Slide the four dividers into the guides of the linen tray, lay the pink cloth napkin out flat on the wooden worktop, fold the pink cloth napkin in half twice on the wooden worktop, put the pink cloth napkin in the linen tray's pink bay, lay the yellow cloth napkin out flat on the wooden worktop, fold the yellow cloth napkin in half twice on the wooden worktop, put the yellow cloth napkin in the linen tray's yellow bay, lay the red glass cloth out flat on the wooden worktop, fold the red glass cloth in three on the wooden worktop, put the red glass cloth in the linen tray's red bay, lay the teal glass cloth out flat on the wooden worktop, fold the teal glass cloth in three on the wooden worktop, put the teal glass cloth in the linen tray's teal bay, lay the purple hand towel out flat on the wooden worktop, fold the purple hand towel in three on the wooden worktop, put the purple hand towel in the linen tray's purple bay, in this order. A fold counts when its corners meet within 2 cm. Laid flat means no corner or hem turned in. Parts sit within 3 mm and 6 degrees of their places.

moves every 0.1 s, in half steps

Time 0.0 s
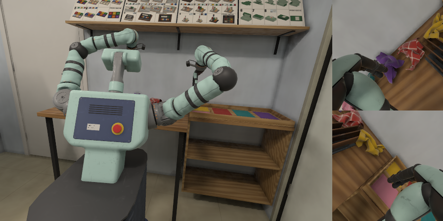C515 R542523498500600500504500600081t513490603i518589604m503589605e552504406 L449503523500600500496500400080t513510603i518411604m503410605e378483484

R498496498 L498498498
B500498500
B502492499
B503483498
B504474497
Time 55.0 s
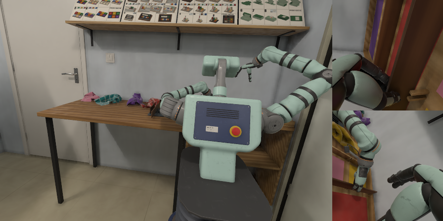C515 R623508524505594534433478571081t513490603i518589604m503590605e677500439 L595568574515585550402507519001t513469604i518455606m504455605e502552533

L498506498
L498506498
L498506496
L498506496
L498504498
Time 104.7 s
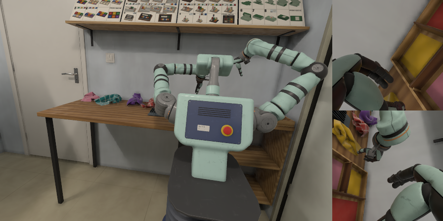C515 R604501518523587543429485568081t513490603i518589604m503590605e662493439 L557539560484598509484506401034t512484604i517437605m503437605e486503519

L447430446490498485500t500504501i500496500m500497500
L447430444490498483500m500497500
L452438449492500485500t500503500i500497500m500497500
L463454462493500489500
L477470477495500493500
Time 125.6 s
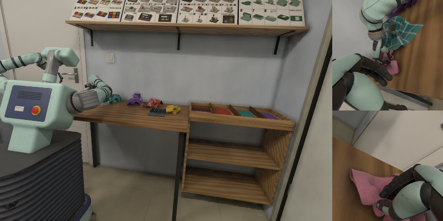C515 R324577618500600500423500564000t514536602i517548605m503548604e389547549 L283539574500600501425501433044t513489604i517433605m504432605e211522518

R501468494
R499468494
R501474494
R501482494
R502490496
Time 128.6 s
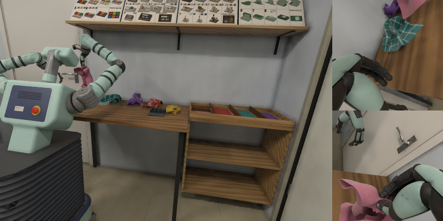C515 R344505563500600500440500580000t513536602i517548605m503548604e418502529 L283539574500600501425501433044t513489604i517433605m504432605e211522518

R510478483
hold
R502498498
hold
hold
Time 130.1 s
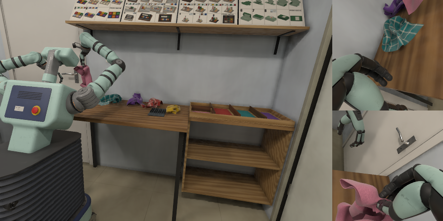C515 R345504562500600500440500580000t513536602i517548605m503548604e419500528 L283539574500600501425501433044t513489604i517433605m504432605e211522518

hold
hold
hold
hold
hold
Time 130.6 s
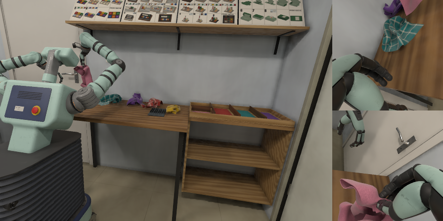C515 R345504562500600500440500580000t513536602i517548605m503548604e419500528 L283539574500600501425501433044t513489604i517433605m504432605e211522518

hold
hold
hold
hold
hold
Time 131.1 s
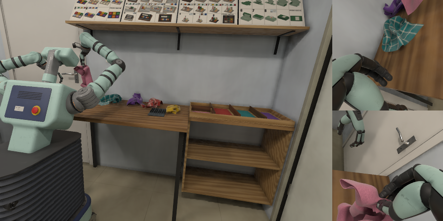C515 R345504562500600500440500580000t513536602i517548605m503548604e419500528 L283539574500600501425501433044t513489604i517433605m504432605e211522518

hold
hold
hold
hold
hold
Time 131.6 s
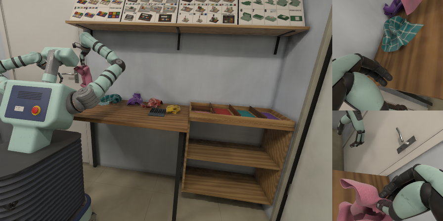C515 R345504562500600500440500580000t513536602i517548605m503548604e419500528 L283539574500600501425501433044t513489604i517433605m504432605e211522518

hold
hold
hold
hold
hold
R503496496500498500500 L506496501496500497500
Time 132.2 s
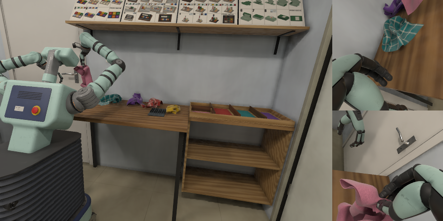C515 R345504562500600500440500580000t513536602i517548605m503548604e419500528 L283539574500600501425501433044t513489604i517433605m504432605e211522518

R503494496502492500500 L513494505491500491500t500501500i500499500m500499500
R506494497502488500500 L521492510486500488500
R505492495500486500500 L524490513482498484500i500499500m500499500
R507492495500484500500 L524488515482498482500t500501500i500499500m500499500
R507494495500482500500 L524488513482498482500t500502500i500499500m500499500
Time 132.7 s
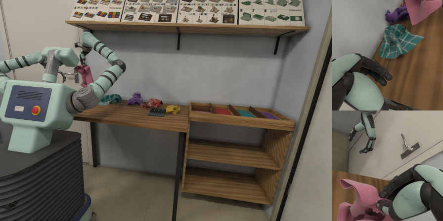C515 R346503562500600500431500573000t513536602i517548605m503548604e419502528 L288537577513598487426500433046t513490604i518432605m503431605e213522523

R505492493500482500500 L526490513481498480500i500499500m500499500
R505492493500484500500 L526490513481500480500i500498500m500498500
R507494493500484500500 L524490513480500482500m500499500
R507494495500482500500t501514494 L524492515480498482500t500501500m500499500
R507494495500482500500 L524492515482498482500m500499500
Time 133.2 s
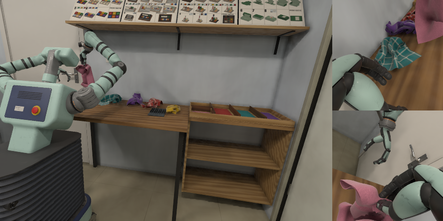C515 R347502561500600500420500560000t514536602i517548605m503548604e420504530 L295535581530590468427500432049t512491604i518430605m503430605e217522530

R507494495500484500500 L524492513481498480500t500501500i500499500
R507492495500484500500 L526492511481498480500t500501500m500499500
R507492495500484500500 L526490511482498482500t500502500i500499500m500499500e516528536
R507494493500484500500 L526490511482500482500i500499500m500499500e517548544
R507494495500484500500e497510508 L524494513481500480500i500499500m500498500e519554544
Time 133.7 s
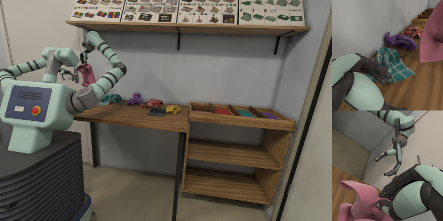C515 R349501560500600500412500547000t514536603i517548605m503548604e420506531 L302533585545576453427501431052t512493604i518429605m503429605e221528538

R507492495500482500500e499506506 L524494515480498480500i500499500e521552540
R507492493500482500500 L524492513480498482500t500501500i500498500e522548536
R507496493500484500500 L524494511480498482500e524546535
R508496497500484500500 L526494513480498480500t500502500m500499500e526546533
R506492497500484500500 L526492513481498480500e526542529
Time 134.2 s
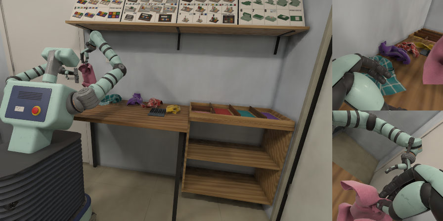C515 R350500560500600500405500532000t514536603i517548605m503548604e419508532 L309531589558556441429500430055t512494604i518427605m503427605e226541547

R505492493500484500500 L524492511482498482500i500499500m500499500e525538525
R505496493500486500500 L521496508484500486500e523532521
R505496495500490500500 L517496504491500489500e518522514
L510498501495500495500
hold
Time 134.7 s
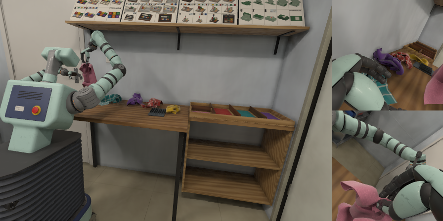C515 R351499559500600500402500522000t514536603i517548605m503548604e418508533 L313530592564542436429500430057t512495604i518426605m503426605e230547551

hold
hold
hold
hold
L502496496
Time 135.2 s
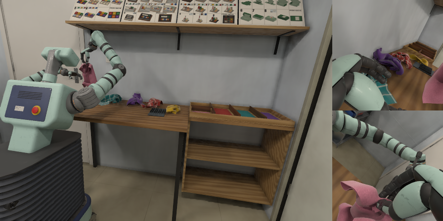C515 R351499559500600500402500522000t514536603i517548605m503548604e418508533 L313530592564542435429500430057t512495604i518426605m503426605e230547551

L503496496
hold
hold
hold
hold
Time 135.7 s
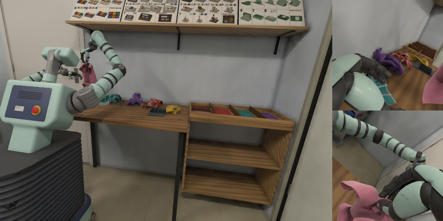C515 R351499559500600500402500522000t514536603i517548605m503548604e418508533 L314530592564542435429500430057t512495604i518426605m503426605e230547551

hold
hold
hold
hold
hold
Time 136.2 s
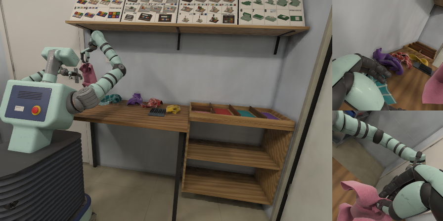C515 R351499559500600500402500522000t514536603i517548605m503548604e418508533 L314530592564542435429500430057t512495604i518426605m503426605e230547551

hold
hold
hold
hold
hold
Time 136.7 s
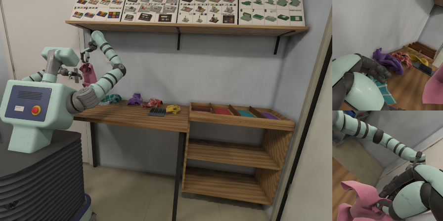C515 R351499559500600500402500522000t514536603i517548605m503548604e418508533 L314530592564542435429500430057t512495604i518426605m503426605e230547551

hold
hold
L515502492494502501500t500499500i500501500e516514512
L529508488488506501500t500498500i500503500m500502500e531526522
L539514487482512504500t500495500e542528529
L546516484478514505500t500497500m500502500e550528532
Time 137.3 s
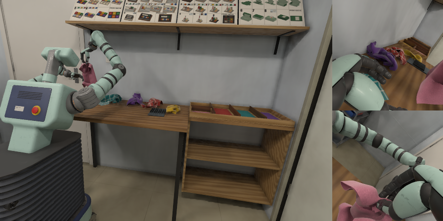C515 R351499559500600500402500522000t514536603i517548605m503548604e418508533 L320533589559535427425491435052t512493604i518428605m503428605e235551554

L554518481474514505500t500497500i500502500e556534532
L556518477474514505500t500493500i500505500m500503500e562536529
L552520478474516505500t500499500i500501500m500501500e561536525
L548518478476514505500t500495500i500503500m500502500e557532519
L542516477482512504500t500501500i500501500m500502500e548532512
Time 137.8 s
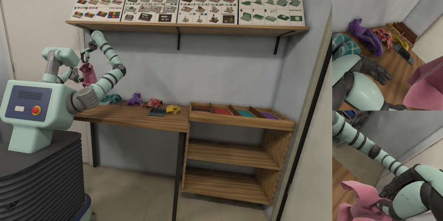C515 R351499559500600500402500522000t514536603i517548605m503548604e418508533 L334538584546519413417474450044t513488604i518432605m503430605e249560561

L533512474488508503500t500497500i500503500m500501500e537530508
L525508471492504501500t500501500i500501500m500502500
L518504470t500501500i500499500
L515502470i500499500
L515500470
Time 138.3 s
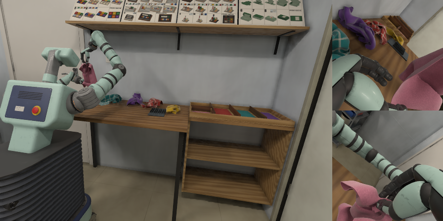C515 R351499559500600500402500522000t514536603i517548605m503548604e418508533 L339541576544515411416471454043t513488604i518432605m503432605e253566561

L515500470
L513502472
L512500478
L508498483
L505498489
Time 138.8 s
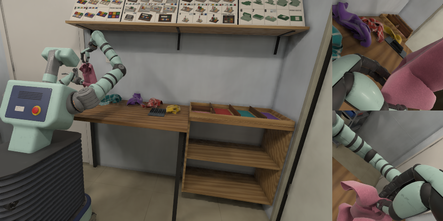C515 R351499559500600500402500522000t514536603i517548605m503548604e418508533 L342541571544515411416471454043t513488604i518432605m503432605e253568561

hold
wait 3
Lt500495500i500505500m500505500
hold
Li500505500m500505500
Lt500496500i500505500m500505500
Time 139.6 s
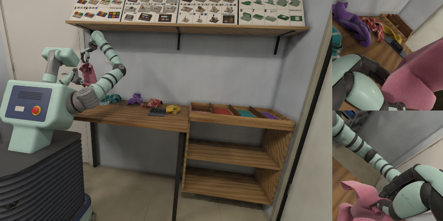C515 R351499559500600500402500522000t514536603i517548605m503548604e418508533 L343542571544515411416471454035t513484604i518437605m504437605e253568561

Lt500496500i500505500m500505500
Lt500496500i500505500m500505500
Lt500496500i500505500m500505500
Lt500496500i500505500m500505500
Lt500496500i500505500m500505500
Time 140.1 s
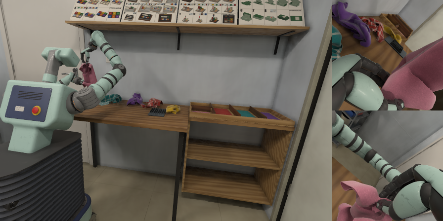C515 R351499559500600500402500522000t514536603i517548605m503548604e418508533 L343542571544515411416471454021t513479604i518445605m504445605e253568561

Lt500496500i500505500m500505500
Lt500496500i500505500m500505500
Lt500496500i500506500m500505500
Lt500495500i500506500m500505500
Lt500495500i500506500m500505500
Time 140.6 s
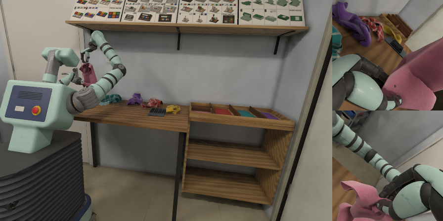C515 R351499559500600500402500522000t514536603i517548605m503548604e418508533 L343542571544515411416471454008t513473605i518453606m504452606e253568561

Lt500495500i500506500m500506500
Lt500495500i500506499m500506500
Lt500495500i500506498m500506500
Lt500494499m500505499
Lt500493500
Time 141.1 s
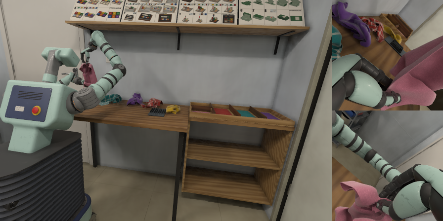C515 R351499559500600500402500522000t514536603i517548605m503548604e418508533 L343542571544515411416471454000t513469605i518458606m503459606e253568561

Lt501490497i499507498m500504498
Lt502481493i498512495m501507496
Lt503475489i497517492m501510495
R502498498 L496492498504498503500
R503502496500504500500 L490484499509496507500
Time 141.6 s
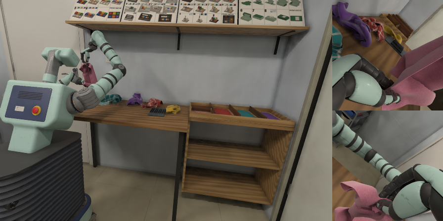C515 R351499559500600500402500522000t514536603i517548605m503548604e418508533 L342541571544517412417470453000t512468606i518460605m504461606e253567561

R507504495500510500500 L482474498513496510500
R509506495500512500500 L478470499520496514500
R509510495500514500500 L475466497522494517500
R510512497500514500500 L473466495522494517500
R512512497500514500500 L471464495522494517500
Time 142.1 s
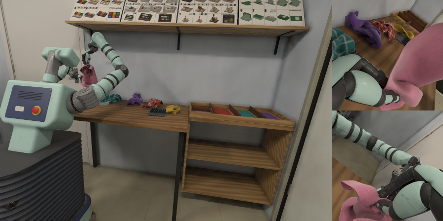C515 R353502559500600500405500532000t514536603i517548605m503548604e423509532 L337535571545535418423469445000t512468605i518462604m505461606e247555561

R512510497500514500500 L471462497524494517500
R512510497500514500500 L473462497524492517500
R511510495500514500500 L473464495522492517500
R509510495500514500500 L473464495522494517500
R511510495500514500500 L473464497522494519500
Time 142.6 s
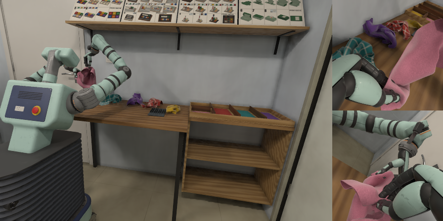C515 R356506558500600500411500546000t514536603i517548605m503548604e428511529 L328526571541561433433471432000t512468605i518462604m505461606e243540558

R511510495500514500500 L475464497522494519500
R510510497500514500500 L479462494524494517500
R506510497500514500500 L483460492524494517500
R504510498500514500500 L489458491522494517500
R503510496500514498500 L495458489522492517500
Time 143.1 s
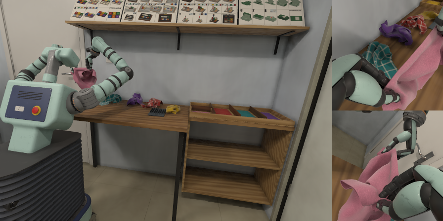C515 R358510558500600500418500557000t514536603i517548605m503548604e432512527 L322517571533580450442476422000t512468605i518462604m505461606e242526555

R502512498500514500500 L499458488522492517500
R500512498502514500500 L500456486524494517500
R502510498502514500500 L502456486524494517500
R502510496500514500500 L502458486522494517500
R500510498500514500500 L502458486522494517500
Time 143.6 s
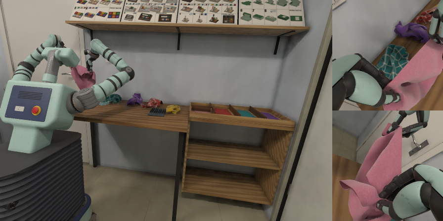C515 R359514558501600500427500568000t513536603i517548605m503549604e434512525 L322506568520594471451484414000t512468605i518462604m505461606e247511552

R498510498500514500500 L501458488524492517500
R500510498500514500500 L499458488524492517500
R502510498500514500500m500494498 L498460486522494517500e525464487
R502510496500514500500 L501462488522494517500
R502510498500512500500 L501464490520494516500
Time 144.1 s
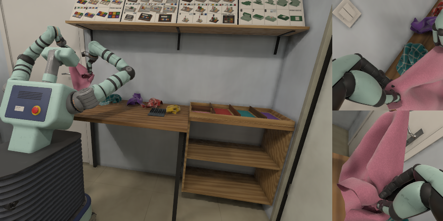C515 R358517558500600500436500577000t513536603i517548604m503550606e435511524 L322496566505600493458496409000t513468606i519461605m504462605e253499546

R502510500500510500500 L499468490516496512500
R504508500 L497476494511498505500
L496484497
R502504500498502498500 L494490499502500500500
Lm500505497
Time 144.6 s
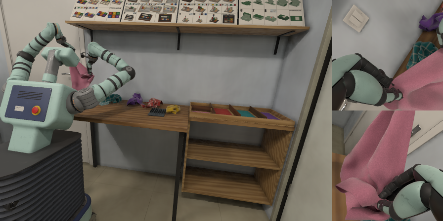C515 R358518558500600501440499580001t513536603i517548604m504551606e435511524 L322492566499600502461501408000t517467605i519457606m504465604e255495544

hold
hold
Li496519491
R504502498
hold
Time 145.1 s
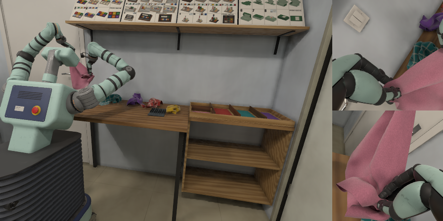C515 R358518558500600500440500580000t513536603i517548604m503551606e435511524 L322492566499600502461501408000t516464605i519456606m504467602e255495544

hold
hold
hold
hold
hold
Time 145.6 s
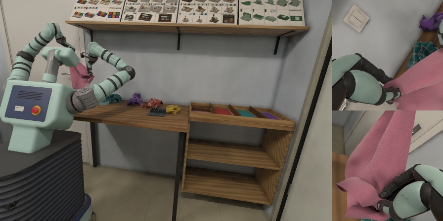C515 R358518558500600500440500580000t513536603i517548604m503551606e435511524 L322492566499600502461501408000t516464605i519456606m504467602e255495544

hold
hold
hold
R492494501
R482486502t502510496i500491497m500493497
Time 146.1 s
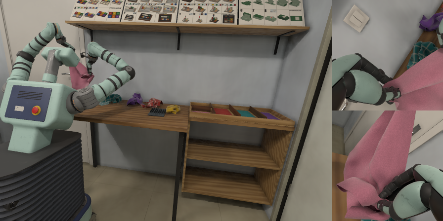C515 R358518558500600500440500580000t513536603i517548604m503550606e435510524 L322492566499600502461501408000t516464605i519456606m504467602e255495544

R482488500t501498500i500500499m500500499
R488492499t500493502i500503501m500502500
R496494498t500486502i500510501m500509501
Rt500480501i500515501m500514500
Rt500486500m500511500
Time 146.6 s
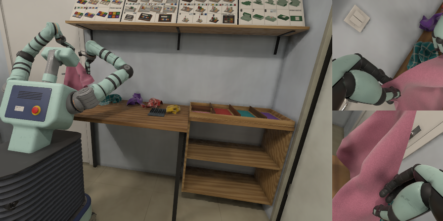C515 R355516558500600500440500580021t513523605i518557605m503557606e432508525 L322492566499600502461501408000t516464605i518456606m504467602e255495543

Ri500506500
Rm500501500
hold
hold
R502496498t500498500i500502500m500502500
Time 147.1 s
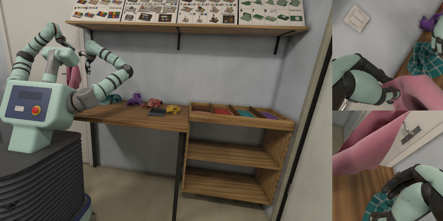C515 R355516558500600500440500580034t513516604i518563605m503563605e432508525 L322492566499600502460501408000t516464605i518456606m504467602e255495544

R515492494t500496500i500504500m500504500
R531490492t500498500i500503500m500503500
R549488488t500496500i500504500m500504500
R559486485t500498500i500502500m500502500
R556486483500502502500t500496500i500504500m500503500
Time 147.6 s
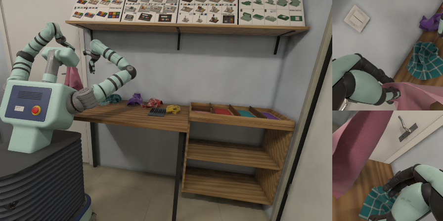C515 R365514556500600500440500580043t513512604i518567605m503567605e439510519 L322492566499600502460501408000t516464605i518456606m504467602e255495544

R546492484499506508500
R529502490496510517500i500502500
R516510496493514523500
R512514499493514525500
R512514499495514525500
